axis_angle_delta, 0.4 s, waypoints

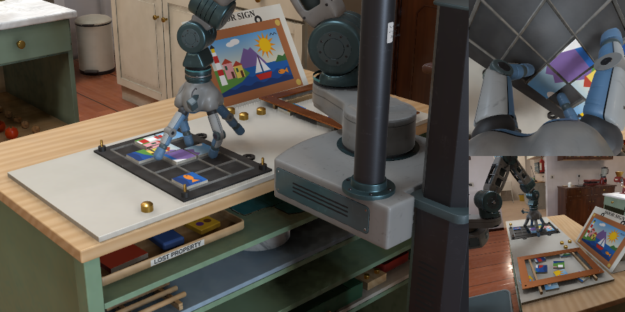R 494 103 834, 0 0 -100, 100 -1 0, 69, tips 0 -44 157, 116 0 145, 0 44 157, -117 0 145. Base. Camera -838 1086 1493, 72 -58 -38, -64 -77 -2

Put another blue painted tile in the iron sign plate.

position: -0.1 -0.3 1.5; rotation: -0.05 0.18 -0.98 0.5; gripper: 7.7; thumb: 0.0 -0.3 0.1; index: 0.7 0.0 -0.6; middle: 0.0 0.1 0.0; ring: -0.7 0.0 -0.6
base: 0.0 0.0 0.0
